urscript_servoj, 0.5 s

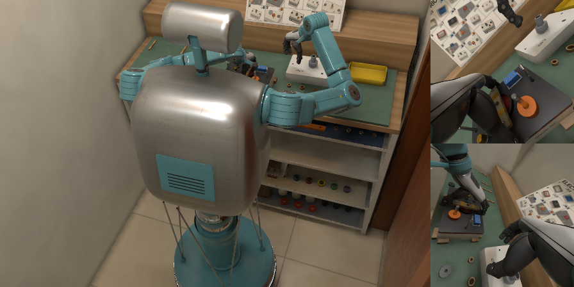R joints 65 33 -34 98 63 -87 -4, 570 -171 964, 0 0 -100, 71 71 0, 60, tips 15 9 124, 21 84 126, 4 84 125. L joints 69 14 -70 101 26 -94 69, 533 6 871, 0 0 -100, -100 4 0, 96, tips 16 23 117, 21 -116 118, 4 -116 120. Torso joints 250. Base. Camera -765 -413 1984, 60 29 -74, 32 -94 -10
servoj([1.1315, 0.5807, -0.5999, 1.7062, 1.0994, -1.5186, -0.0619]) # right
rq_move(95) # right
set_thumb([0.015, 0.009, 0.124]) # right
set_index([0.021, 0.084, 0.126]) # right
set_middle([0.004, 0.084, 0.125]) # right
servoj([1.2087, 0.2391, -1.2174, 1.7590, 0.4515, -1.6387, 1.2024]) # left
rq_move(0) # left
set_thumb([0.016, 0.023, 0.117]) # left
set_index([0.021, -0.116, 0.118]) # left
set_middle([0.004, -0.116, 0.120]) # left
set_torso([0.250])
set_base([0.000, 0.000, 0.0000])

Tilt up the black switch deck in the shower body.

servoj([1.1308, 0.5817, -0.5995, 1.7095, 1.0995, -1.5191, -0.0602]) # right
servoj([1.2139, 0.2392, -1.2117, 1.7680, 0.4590, -1.6514, 1.2023]) # left
set_thumb([0.016, 0.005, 0.123]) # left
set_index([0.021, -0.100, 0.124]) # left
set_middle([0.004, -0.106, 0.122]) # left
set_base([0.000, 0.000, 0.0001])
